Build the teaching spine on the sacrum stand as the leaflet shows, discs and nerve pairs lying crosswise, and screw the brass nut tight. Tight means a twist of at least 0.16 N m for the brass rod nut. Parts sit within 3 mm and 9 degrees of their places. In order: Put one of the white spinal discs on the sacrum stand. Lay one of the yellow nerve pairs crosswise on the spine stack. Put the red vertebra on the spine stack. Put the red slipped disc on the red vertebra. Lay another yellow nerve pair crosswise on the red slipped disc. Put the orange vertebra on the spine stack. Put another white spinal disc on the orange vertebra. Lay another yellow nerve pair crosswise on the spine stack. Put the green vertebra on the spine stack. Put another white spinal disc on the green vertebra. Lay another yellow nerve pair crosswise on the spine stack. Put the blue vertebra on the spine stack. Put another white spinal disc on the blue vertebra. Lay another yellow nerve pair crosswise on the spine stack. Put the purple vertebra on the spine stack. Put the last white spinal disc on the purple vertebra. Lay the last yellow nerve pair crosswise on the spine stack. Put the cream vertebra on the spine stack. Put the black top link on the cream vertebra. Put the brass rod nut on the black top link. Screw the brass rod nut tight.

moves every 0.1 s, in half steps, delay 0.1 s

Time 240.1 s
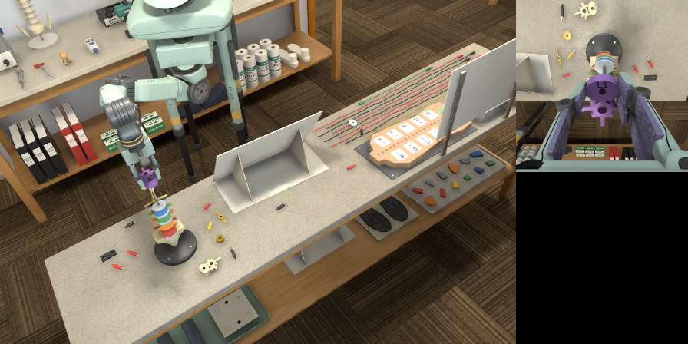C545 R392732480501600501415501448040e361707557

R500510500
R500510500
R500508500
R500508500
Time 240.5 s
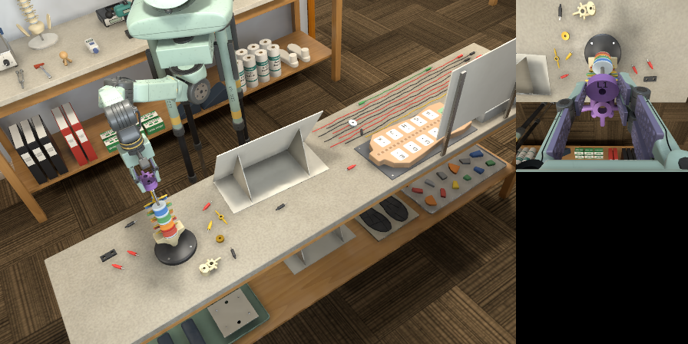C545 R392734480501600500415501448040e360708557

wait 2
R500500500
hold
R500502500
R500508500
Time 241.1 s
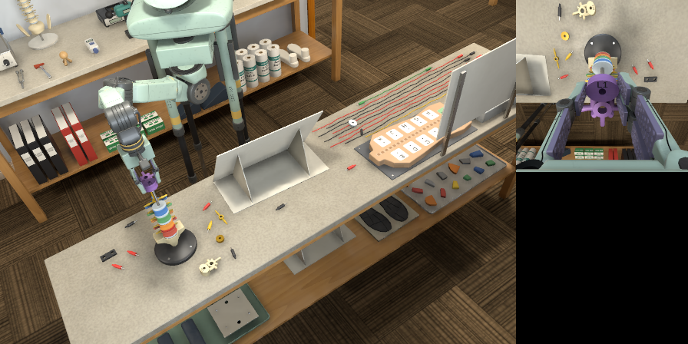C545 R391735480501600500415501448040e359708557

R500516500
R500526500
R500534500
R500544500
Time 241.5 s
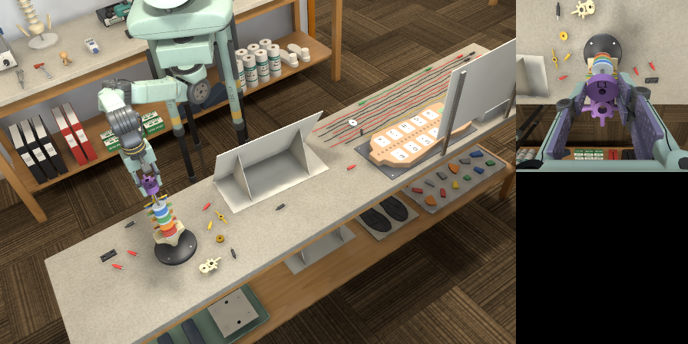C545 R392740480501600500415501448040e357710557

R500550500
R500556500
R500556502
R500542500
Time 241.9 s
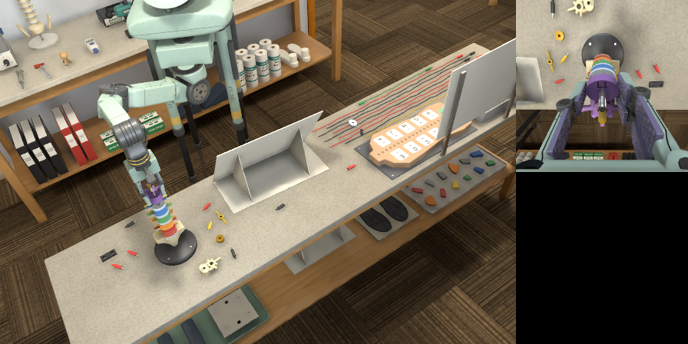C545 R392752480501600500415501448040e353715558

R500522500
R500508500
hold
hold
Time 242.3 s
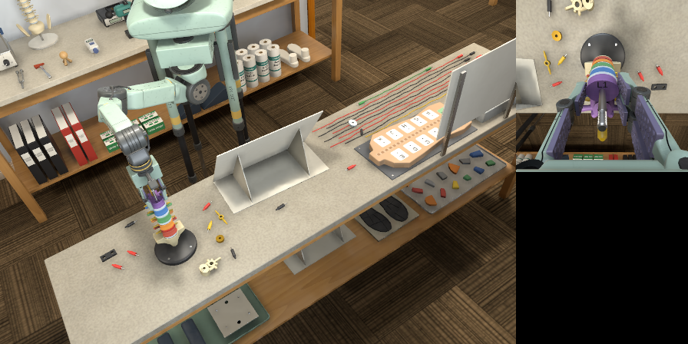C545 R392755480501600500415501448040e352717558

R500500500
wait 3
R500500500500500500514
R500500500500500500512
hold
hold
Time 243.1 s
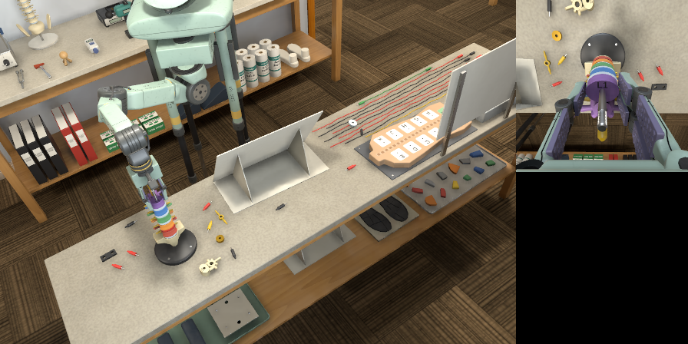C545 R392755480501600500415501448049e352717558

hold
hold
R498496502
R494482509
R483472528
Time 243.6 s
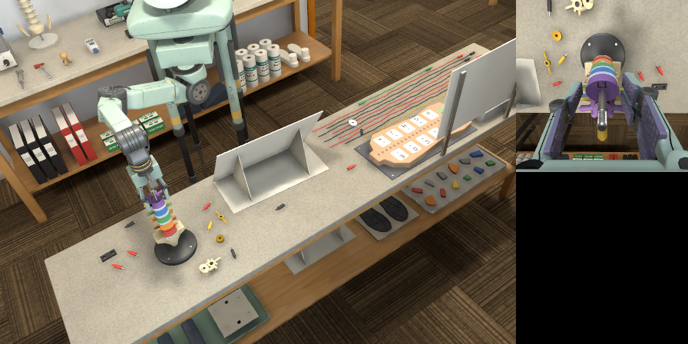C545 R391754480501600500415501448053e351716558

R463472559
R456478584500498500500
R468480596502496500500
R499486598502492500500
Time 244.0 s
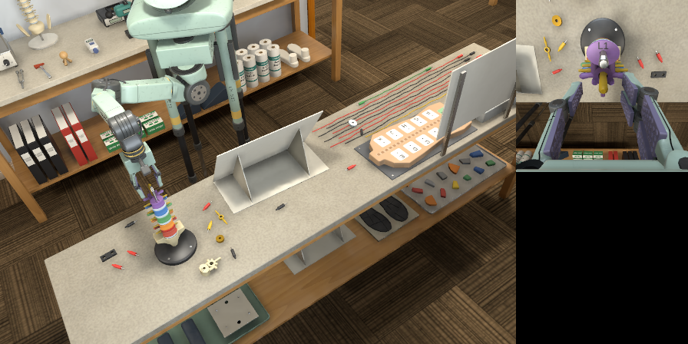C545 R384749494500600499415500447053e340712572

R541494590502486500500
R572498583502482500500
R588500582502480500500
R586500581502480500500
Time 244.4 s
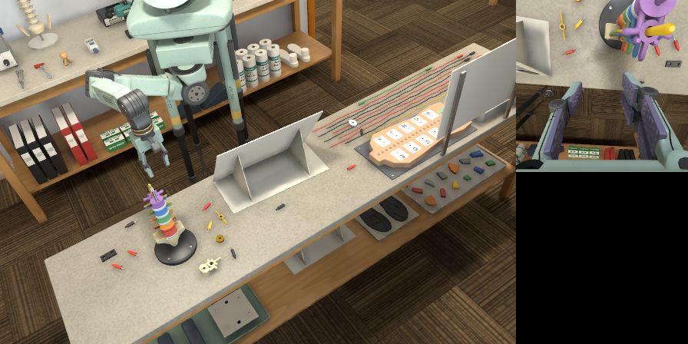C545 R394747513500600499421500438053e337710579

R588500582502480500500
R585500579504482499500
R588500580504480499500e517510464
R588500580502480498500e522514457
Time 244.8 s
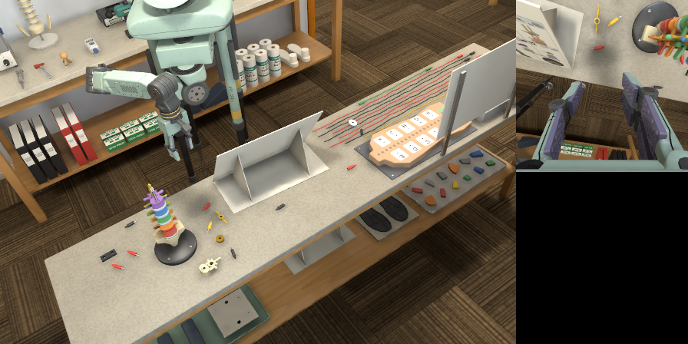C545 R413747530499600500431499428053e340709577

R587500578502480498500e529496463
R586500581502482500500e539492460
R586500581502482500500e549508439
R585500579502480498500e558508435
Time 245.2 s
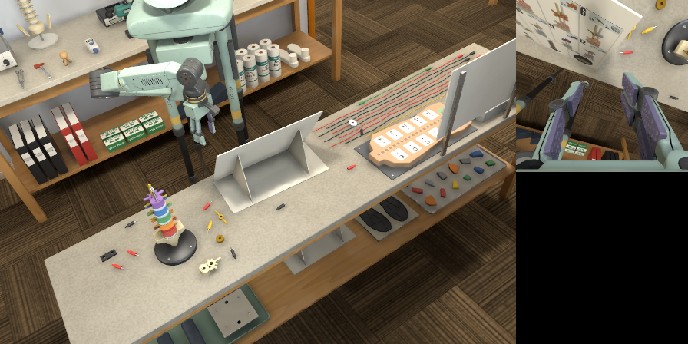C545 R431747547499600500442499419052e348708567

R588500580502480498500e574506430
R588502580502480500500e585498436
R590506580502480500500e599500435
R589510576502480498500e608504439
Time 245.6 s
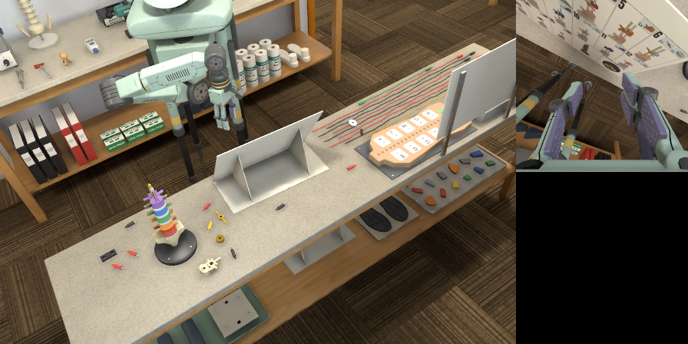C545 R450747564499600500455499411053e366708553

R592516571502480498500e620514439
R595524567502480500500e632520445
R596532562502480500500e636524456
R595540558502480498500e626514477
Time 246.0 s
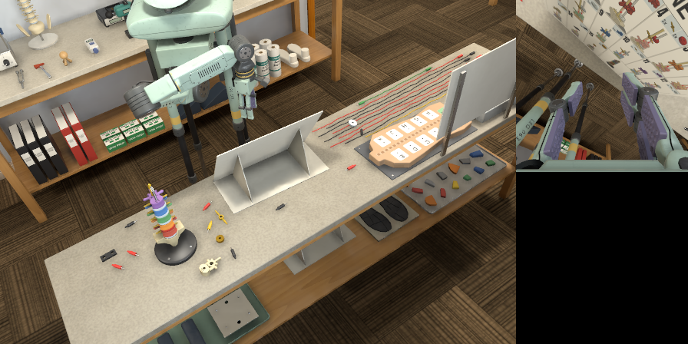C545 R470752579499600500468500405053e393711542

R596546552502482498500e625528481
R595548546502482498500e624538487
R595552546502480498500e616530501
R597554546500480498500e609520513
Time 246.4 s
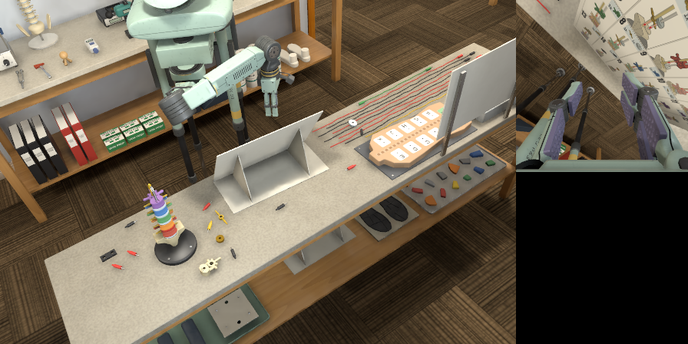C545 R490761590499600501482501402053e420716540

R595552546500482498500e604520520
R597552546500482498503
R597552544499480496503
R595552544501480496503
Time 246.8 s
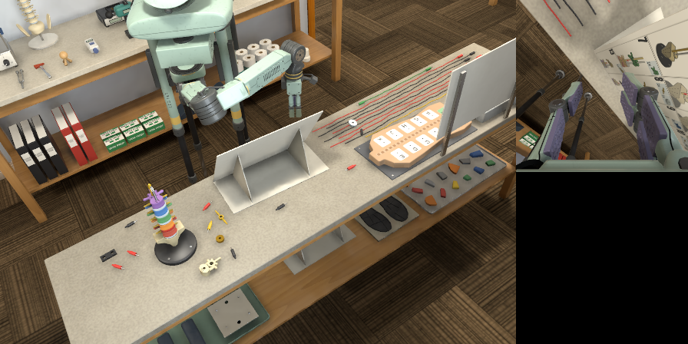C545 R510773600499600500496500400055e443720545

R597554546502480498496
R595554544500482498500
R597554544500482498500
R597552544499480496500
